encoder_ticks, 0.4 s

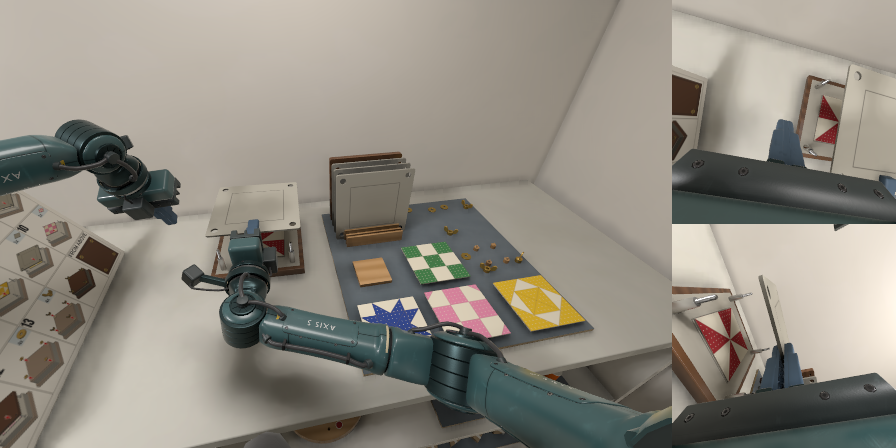R joints 43 1 -70 83 -47 -73 -8, 592 49 132, 100 -5 0, 0 0 100, 4. L joints 99 36 -105 74 -91 59 38, 650 215 139, 42 -10 -90, -5 -99 9, 0. Torso joints 333. Base. Head -12 38. Camera 114 -17 494, 77 -16 -61, -20 -98 0
2539,2060,1253,2991,1511,1220,1962,4,3172,2456,849,2885,1009,2719,2478,0,333,0,0,2048,1917,2478

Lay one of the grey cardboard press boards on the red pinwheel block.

2531,2031,1239,2906,1478,1249,2022,0,3172,2456,849,2885,1009,2718,2478,0,333,0,0,2048,1918,2478
